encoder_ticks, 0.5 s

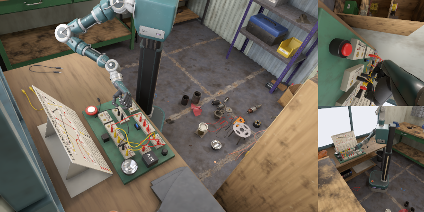R joints 30 54 -75 127 -16 -39 -1, 454 -47 866, 85 -8 -52, 10 100 0, 9, tips 18 30 106, 18 64 108, 6 44 74, -10 41 66, -22 39 59. Torso joints 720. Base. Camera 1211 182 1791, -67 -3 -74, -19 97 14
2387,2660,1199,3495,1860,1610,2034,9,18,30,106,18,64,108,6,44,74,-10,41,66,-22,39,59,720,0,0,2048

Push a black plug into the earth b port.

2517,2711,1137,3509,2059,1699,1940,9,18,30,106,17,65,108,6,44,74,-10,41,65,-21,39,59,720,0,0,2048
